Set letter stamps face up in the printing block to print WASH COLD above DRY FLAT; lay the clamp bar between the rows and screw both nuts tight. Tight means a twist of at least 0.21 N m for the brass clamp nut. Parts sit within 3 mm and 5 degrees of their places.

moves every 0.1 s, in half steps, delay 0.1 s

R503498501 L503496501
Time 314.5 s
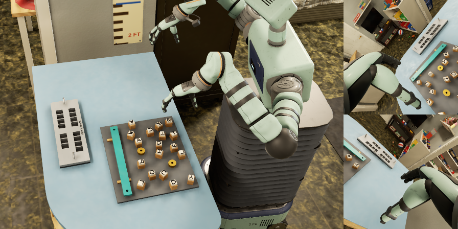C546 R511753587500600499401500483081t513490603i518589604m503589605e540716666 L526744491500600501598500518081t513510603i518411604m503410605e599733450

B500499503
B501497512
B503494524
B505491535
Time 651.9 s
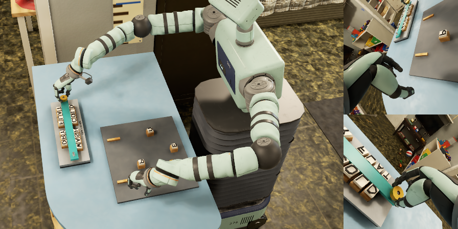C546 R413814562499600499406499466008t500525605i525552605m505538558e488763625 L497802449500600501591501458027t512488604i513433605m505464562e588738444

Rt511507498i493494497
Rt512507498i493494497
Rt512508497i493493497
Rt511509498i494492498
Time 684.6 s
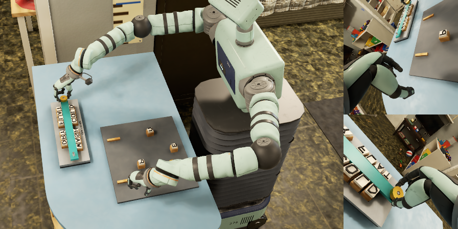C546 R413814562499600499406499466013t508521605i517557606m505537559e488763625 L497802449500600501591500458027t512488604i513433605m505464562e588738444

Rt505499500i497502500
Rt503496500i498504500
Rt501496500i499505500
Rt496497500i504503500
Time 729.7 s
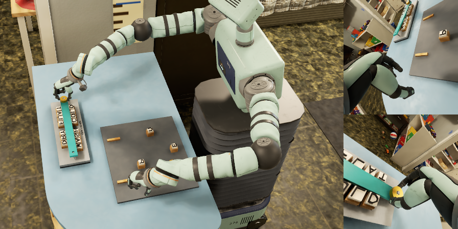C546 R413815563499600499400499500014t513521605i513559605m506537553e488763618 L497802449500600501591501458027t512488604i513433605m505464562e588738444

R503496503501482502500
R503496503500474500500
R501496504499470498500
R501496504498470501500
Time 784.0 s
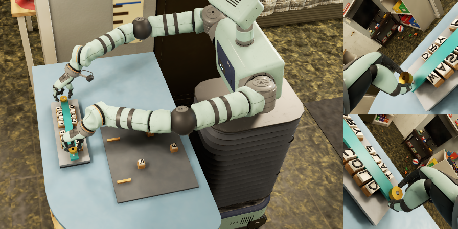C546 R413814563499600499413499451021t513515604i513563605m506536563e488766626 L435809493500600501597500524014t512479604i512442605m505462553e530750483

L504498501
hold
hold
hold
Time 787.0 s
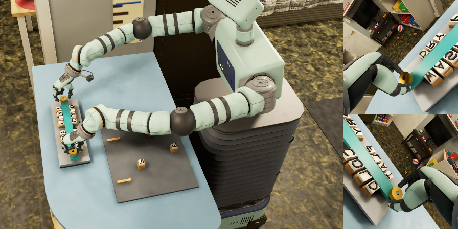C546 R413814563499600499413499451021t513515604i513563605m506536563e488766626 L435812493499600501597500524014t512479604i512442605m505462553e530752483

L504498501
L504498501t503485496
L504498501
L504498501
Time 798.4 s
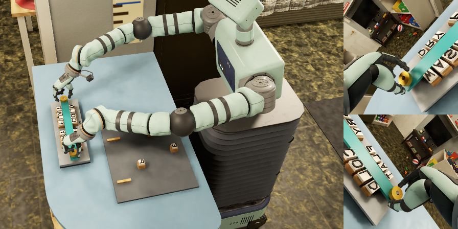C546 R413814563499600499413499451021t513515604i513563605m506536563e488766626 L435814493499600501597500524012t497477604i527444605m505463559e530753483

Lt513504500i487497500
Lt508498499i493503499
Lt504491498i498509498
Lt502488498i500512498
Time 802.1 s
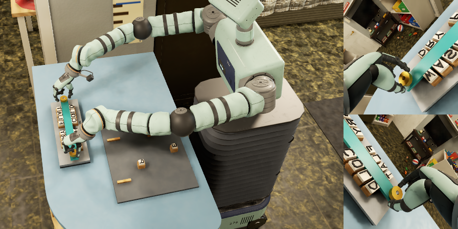C546 R413814563499600499413499451021t513515604i513563605m506536563e488766626 L435814493499600501597500524007t496475604i528447605m505463559e530753483

Lt512508500i489492500
Lt515508500i485493500
Lt513504499i489498499
Lt508497499i494505499
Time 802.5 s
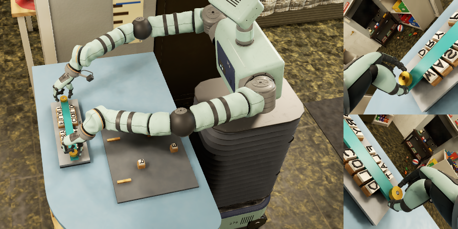C546 R413814563499600499413499451021t513515604i513563605m506536563e488766626 L435814493499600501597500524018t505481605i519439606m505463559e530753483

Lt503490498i498511498
Lt501487498i500512498
Lt498489498i501511498
Lt498489498i503510498
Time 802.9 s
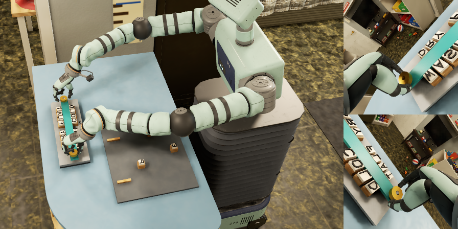C546 R413814563499600499413499451021t513515604i513563605m506536563e488766626 L435814493499600501597500524015t511480604i512442605m505463559e530753483

Lt497489498i504511498
Lt497488498i505511497
Lt496487498i504512497
Lt497486498i504513497
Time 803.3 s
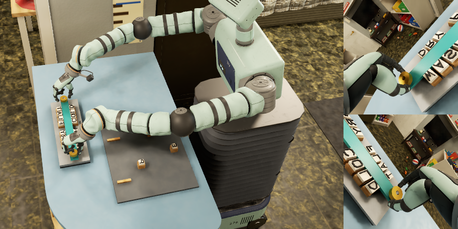C546 R413814563499600499413499451021t513515604i513563605m506536563e488766626 L435813493499600501597500524014t507479604i517443605m505463559e530753483

Lt498486498i503513497
Lt499485498i502513497
Li499513497
Lt496498500i503502500
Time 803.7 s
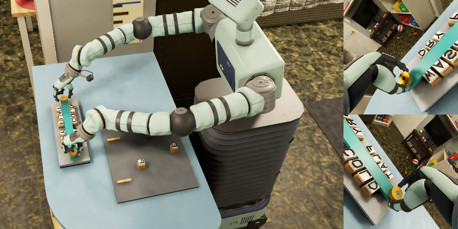C546 R413814563499600499413499451021t513515604i513563605m506536563e488766626 L435813493499600501597500524008t500475604i525447605m505463559e530753483

Lt495501500i504499500
Lt496502500i503498500
Lt501505500i498495500
Lt509508500i491492500
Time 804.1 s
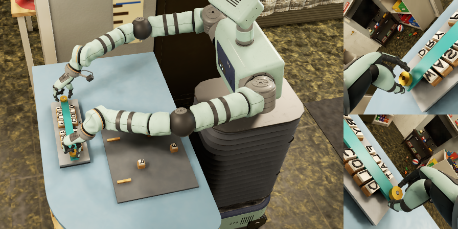C546 R413814563499600499413499451021t513515604i513563605m506536563e488766626 L435814493499600501597500524008t495475604i529446605m505463559e530753483

Lt515508500i486492500
Lt514505500i486496500
Lt509499499i491502499
Lt505492499i497509499
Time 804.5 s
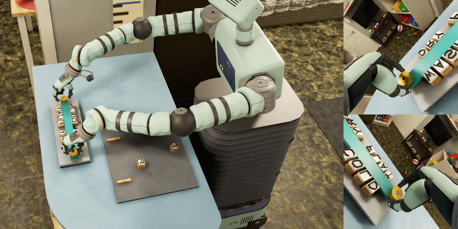C546 R413814563499600499413499451021t513515604i513563605m506536563e488766626 L435814493499600501597500524020t509483604i514438606m505463559e530753483

Lt502488498i500512498
Lt499489498i501511498
Li502511497
Lt498489498i504511497
Lt497488498
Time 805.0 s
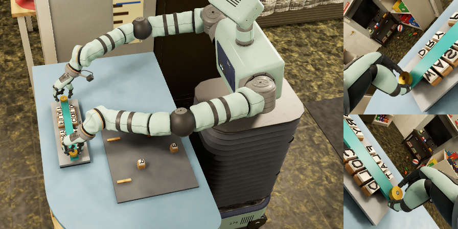C546 R413814563499600499413499451021t513515604i513563605m506536563e488766626 L435814493499600501597500524015t511480604i512442605m505463559e530753483

Lt496487498i505511497
Lt496486498i504512497
Lt497486498i504513497
Lt498486499i502513498
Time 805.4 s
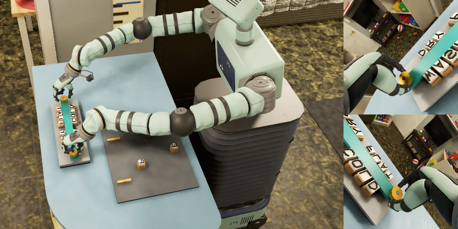C546 R413814563499600499413499451021t513515604i513563605m506536563e488766626 L435813493499600501597500524013t505478604i519443605m505463559e530753483

Lt501486499i501513497
Lt497497500i503504500
Lt496500500i504501500
L504498501t495503500i503499500
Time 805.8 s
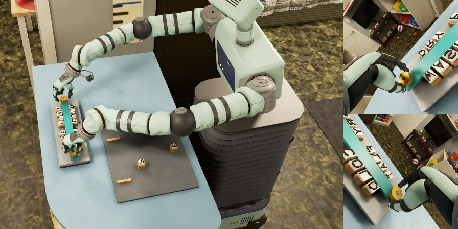C546 R413814563499600499413499451021t513515604i513563605m506536563e488766626 L435813493499600501597500524005t499473604i526447605m505463559e530753483

Lt499505500i500496499
Lt506507500i494493500
Lt513508500i488492500
Lt515507500i486494500
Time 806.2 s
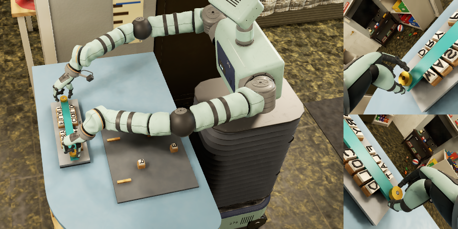C546 R413814563499600499413499451021t513515604i513563605m506536563e488766626 L435814493499600501597500524011t497477604i527444605m505463559e530753483

Lt511502499i489499499
Lt506495499i495506499
Lt503489498i499511498
Lt502488498i501512498
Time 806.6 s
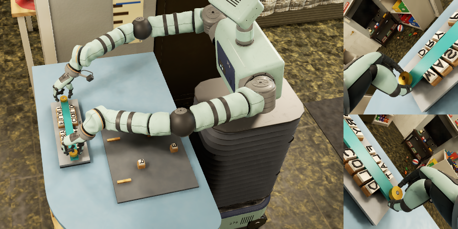C546 R413814563499600499413499451021t513515604i513563605m506536563e488766626 L435814493499600501597500524017t511481604i513440605m505463559e530753483

Lt499489498i502511498
Lt498489498
Lt497489498i504511498
Lt496488498i504511497
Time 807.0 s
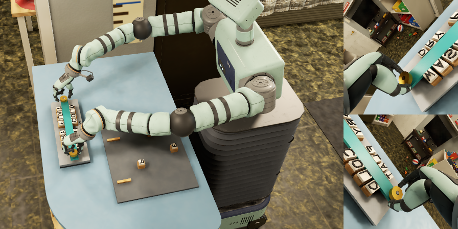C546 R413814563499600499413499451021t513515604i513563605m506536563e488766626 L435814493499600501597500524015t511480604i513442605m505463559e530753483

Lt496487498i505512497
Lt497486498i504513497
Lt498486498i503513497
Lt500486499i501513498
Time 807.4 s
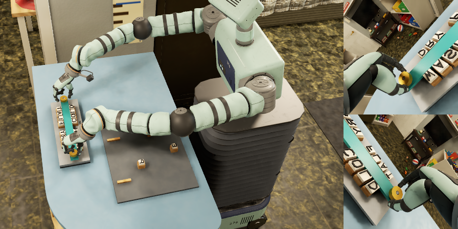C546 R413814563499600499413499451021t513515604i513563605m506536563e488766626 L435814493499600501597500524012t503477604i520444605m505463559e530753483

Li499513497
Lt496498500i503502500
Lt495501500i504499500
Lt497503500i503497500
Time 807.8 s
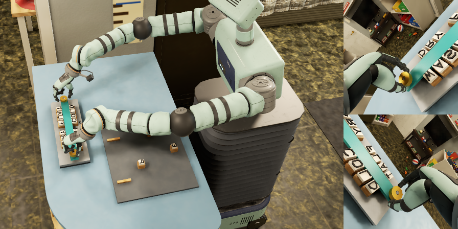C546 R413814563499600499413499451021t513515604i513563605m506536563e488766626 L435813493499600501597501524006t498474604i526448606m505463559e530753483

Lt503506500i497494500
Lt510508500i490492500
Lt515508500i486493500
Lt513504499i488497499
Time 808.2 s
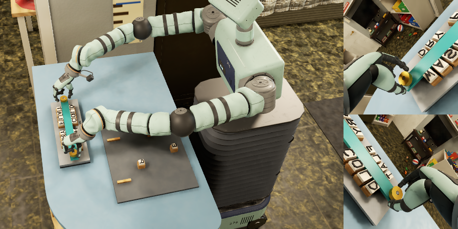C546 R413814562499600499413499451021t513515604i513563605m506536563e488766626 L435814493499600501597500524013t499478605i525442606m505463559e530753483

Lt509498499i493503499
Lt504491498i497509498
Lt502488498i500512498
Lt499489498i501511498
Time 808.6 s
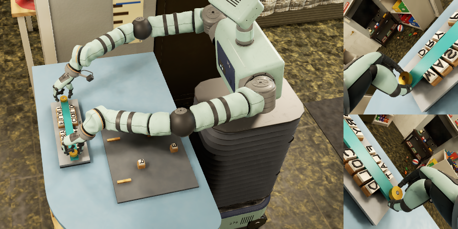C546 R413814563499600499413499451021t513515604i513563605m506536563e488766626 L435814493499600501597500524016t512481604i513441605m505463559e530753483

Lt498489498i502511498
Lt497489498i503511498
Lt496488498i504511497
Lt496487498i505512497
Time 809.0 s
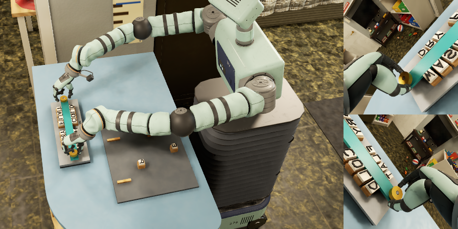C546 R413814563499600499413499451021t513515604i513563605m506536563e488766626 L435814493499600501597500524015t509480604i514442605m505463559e530753483

Lt496486498i505513497
Lt498486498i504513497
Lt499486498i502513497
Lt501486499i500513497
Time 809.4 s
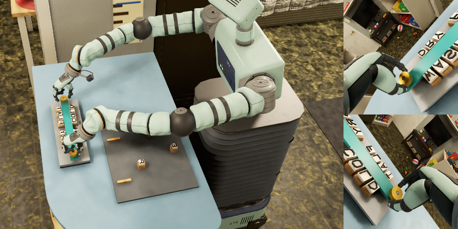C546 R413814563499600499413499451021t513515604i513563605m506536563e488766626 L435814493499600501597500524010t502476604i523445605m505463559e530753483

Lt496497500i503503500
Lt495500500i504500500
Lt496502500i503498500
Lt501505500i499495500
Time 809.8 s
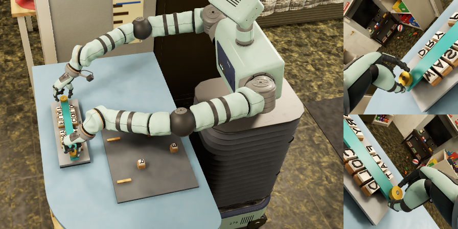C546 R413814563499600499413499451021t513515604i513563605m506536563e488766626 L435814493499600501597500524007t496474604i528447605m505463559e530753483

Lt508508500i493493500
Lt514508500i487492500
Lt515507500i486494500
Lt510501499i490500499
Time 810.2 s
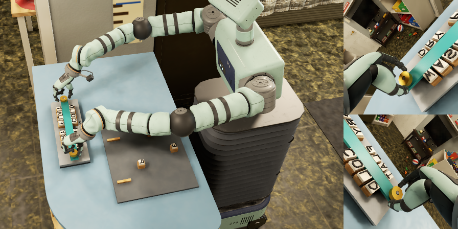C546 R413814563499600499413499451021t513515604i513563605m506536563e488766626 L435814493499600501597500524018t505481605i520440605m505463559e530753483

Lt505493499i495507499
Lt502488498i499512498
Lt499488498i501512498
Li502511498
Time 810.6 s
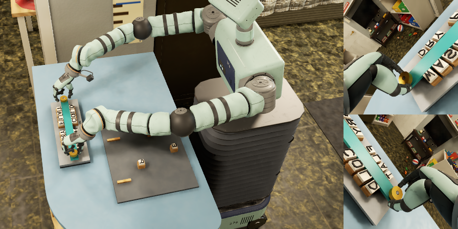C546 R413814563499600499413499451021t513515604i513563605m506536563e488766626 L435814493499600501597500524015t512480604i512442605m505463559e530753483

Lt498489498i503511498
Lt497489498i504511497
Lt496488498i505512497
Lt496487498i505512497
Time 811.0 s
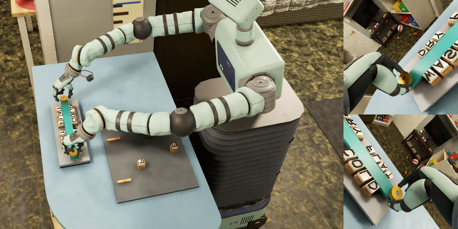C546 R413814563499600499413499451021t513515604i513563605m506536563e488766626 L435814493499600501597500524014t509479604i515443605m505463559e530753483

Lt497486498i504513497
Lt498485498i502513497
Lt499486499i500513497
Lt496496500i503504500
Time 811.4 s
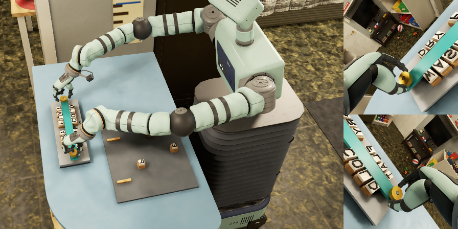C546 R413814563499600499413499451021t513515604i513563605m506536563e488766626 L435814493499600501597500524009t501475604i524446605m505463559e530753483

Lt496499500i504501500
Lt496501500i504499500
Lt498503500i501497500
Lt504507500i495494500
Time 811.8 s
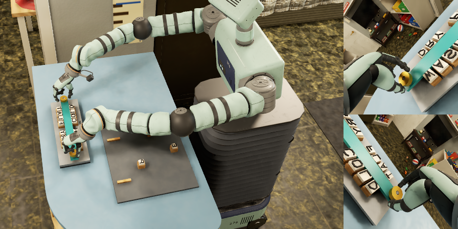C546 R413814563499600499413499451021t513515604i513563605m506536563e488766626 L435814493499600501597500524008t495475604i529447605m505463559e530753483

Lt512508500i489492500
Lt516508500i486493500
Lt513503499i489498499
Lt507497499i494505499
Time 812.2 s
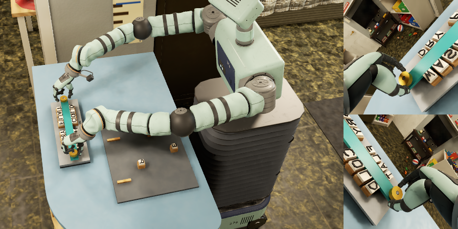C546 R413814563499600499413499451021t513515604i513563605m506536563e488766626 L435814493499600501597500524019t508482605i517438606m505463559e530753483

Lt503490498i498511498
Lt501488498i500512498
Lt498489498i501511498
Li503511498
Lt497489498
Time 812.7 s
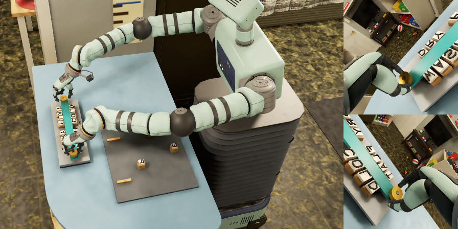C546 R413814563499600499413499451021t513515604i513563605m506536563e488766626 L435814493499600501597500524015t511480604i513442605m505463559e530753483

Lt497488498i505511497
L504498501t496487498i504512497
Lt496486498i504513497
Lt497486498i503513497
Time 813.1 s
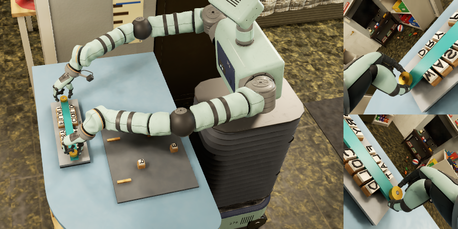C546 R413814563499600499413499451021t513515604i513563605m506536563e488766626 L435814493499600501597501524013t506479604i518443605m505463559e530753483

Lt499486499i502513497
Lt501486499i500513497
Lt496498500i503502500
Lt495501500i504499500
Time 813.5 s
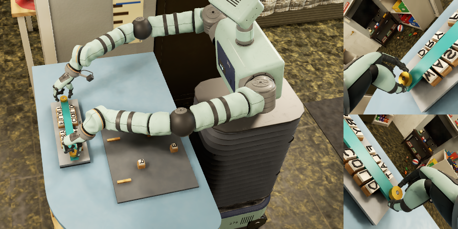C546 R413814563499600499413499451021t513515604i513563605m506536563e488766626 L435814493499600501597500524007t499474604i525447605m505463559e530753483

Lt497503500i503498500
Lt502505500i498495500
Lt509508500i491493500
Lt514508500i486492500
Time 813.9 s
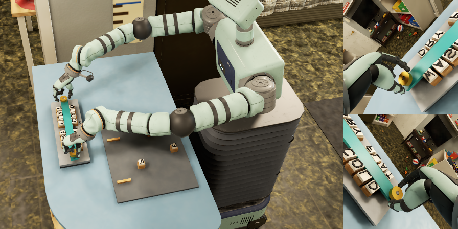C546 R413814562499600499413499451021t513515604i513563605m506536563e488766626 L435814493499600501597500524009t496476604i528446605m505463559e530753483

Lt514505500i487496500
Lt510499499i492501499
Lt505492499i497508499
Lt502488498i500512498
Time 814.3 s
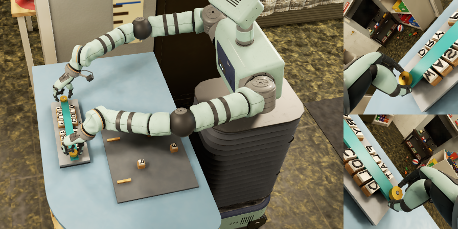C546 R413814563499600499413499451021t513515604i513563605m506536563e488766626 L435814493499600501597500524019t511482604i514439605m505463559e530753483

Lt499489498i501512498
Lt498489498i502511498
Lt497489498
Lt497488498i504511497
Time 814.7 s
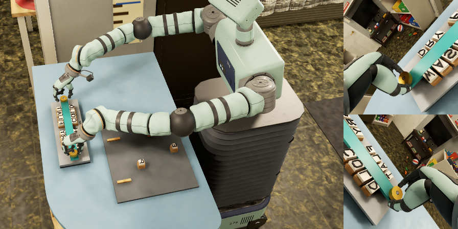C546 R413814563499600499413499451021t513515604i513563605m506536563e488766626 L435814493499600501597500524015t511480604i513442605m505463559e530753483

Lt496487498i504512497
Lt496486498i505512497
Lt497486498i504513497
Lt498485498i502513497
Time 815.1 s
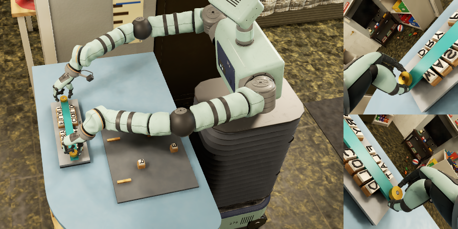C546 R413814563499600499413499451021t513515604i513563605m506536563e488766626 L435814493499600501597500524013t505478605i519443605m505463559e530753483

Li500513497
Lt496497500i503504500
Lt495500500i504501500
Lt495501500i504499500
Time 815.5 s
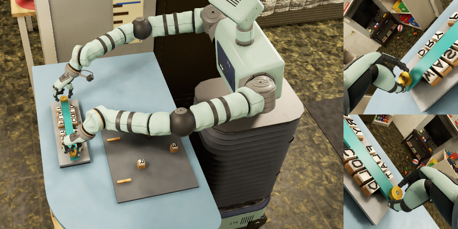C546 R413814563499600499413499451021t513515604i513563605m506536563e488766626 L435814493499600501597500524007t498474604i526447606m505463559e530753483

Lt499504500i500497500
Lt506507500i494493500
Lt513508500i488492500
Lt516507499i486494499
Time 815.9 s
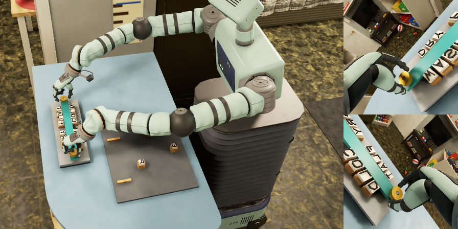C546 R413814562499600499413499451021t513515604i513563605m506536563e488766626 L435814493499600501597500524013t498478605i525443606m505463559e530753483

Lt512502499i490499499
Lt507495499i495506499
Lt503489499i499511499
Lt501488498i500512498
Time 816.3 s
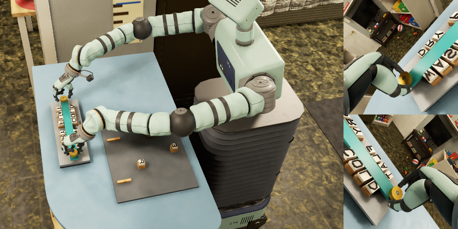C546 R413814563499600499413499451021t513515604i513563605m506536563e488766626 L435814493499600501597500524017t512481604i513441605m505463559e530753483

Lt498489498i501511498
Li502511498
Lt497489498i504511497
Lt496488498i505511497
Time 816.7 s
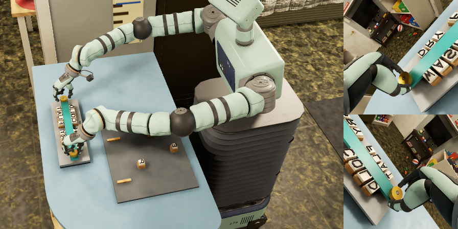C546 R413814563499600499413499451021t513515604i513563605m506536563e488766626 L435814493499600501597500524015t511480604i513442605m505463559e530753483

Lt495487498i505512497
Lt496486498i504513497
Lt497485498i503513497
Li501513497
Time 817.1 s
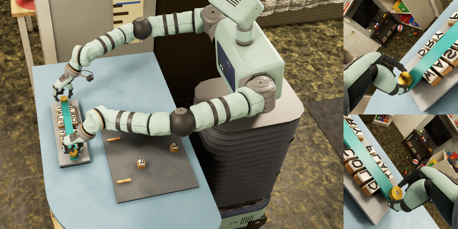C546 R413814563499600499413499451021t513515604i513563605m506536563e488766626 L435814493499600501597500524011t503477604i521444605m505463559e530753483

Lt501486499i499513497
Lt496498500i503502500
Lt495501500i504499500
Lt497503500i503497500
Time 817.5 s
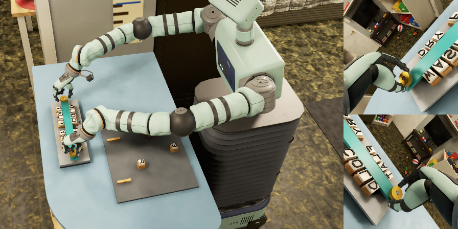C546 R413814563499600499413499451021t513515604i513563605m506536563e488766626 L435814493499600501597500524005t498473604i527447606m505463559e530753483

Lt502507500i497494500
Lt510508500i490492500
Lt515508500i486493500
Lt514505499i488497499
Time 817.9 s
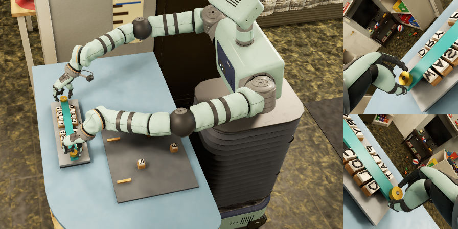C546 R413814562499600499413499451021t513515604i513563605m506536563e488766626 L435814493499600501597500524015t501479605i522441606m505463559e530753483

Lt509498499i493503499
Lt504491498i497510498
Lt502488498i500512498
Lt498489498i501511498
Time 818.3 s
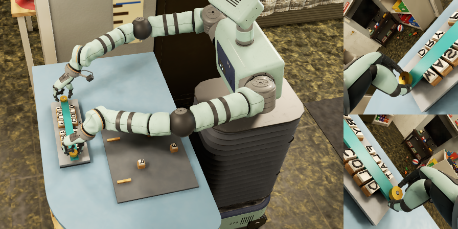C546 R413814563499600499413499451021t513515604i513563605m506536563e488766626 L435814493499600501597500524015t512480604i513442605m505463559e530753483

Li502511498
Lt497489498i503511498
Lt496488498i504511497
Lt496487498i505512497
Lt496486498i505513497
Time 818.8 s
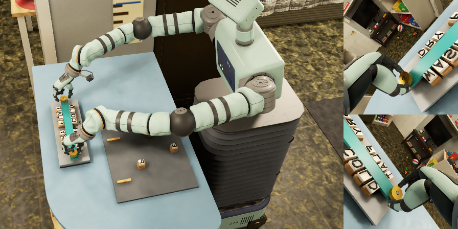C546 R413814563499600499413499451021t513515604i513563605m506536563e488766626 L435814493499600501597500524014t509480604i515442605m505463559e530753483

Lt497486498i504513497
Lt499486499i502513498
Lt501486499i500513497
Lt496497500i503503500
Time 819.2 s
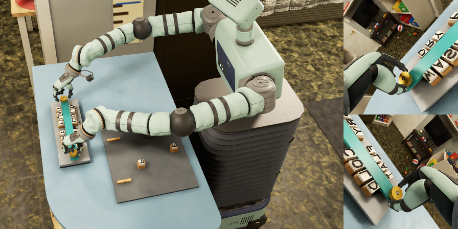C546 R413814563499600499413499451021t513515604i513563605m506536563e488766626 L435814493499600501597500524009t501476604i524446605m505463559e530753483

Lt495501500i504500500
Lt495503500i503498500
Lt500506500i500496500
Lt508508500i493493500
